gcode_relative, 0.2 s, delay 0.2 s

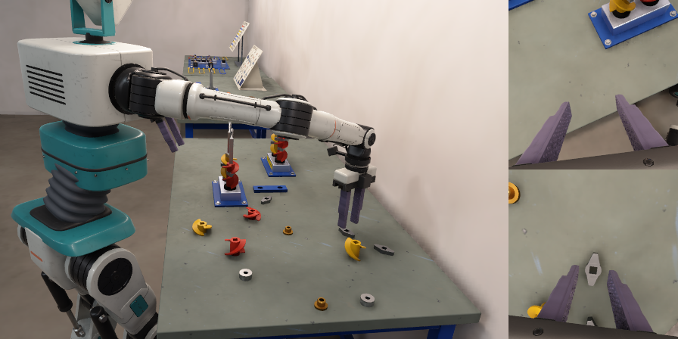R 510 -538 45, 0 0 -100, 97 -25 0, 43. L 466 153 119, 22 -37 -90, -86 -51 0, 67. Base. Camera -541 -990 629, 74 57 -37, 62 -78 5

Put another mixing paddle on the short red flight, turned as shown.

T1 G91 G1 X-0.2 Y-0.2 Z-15.0
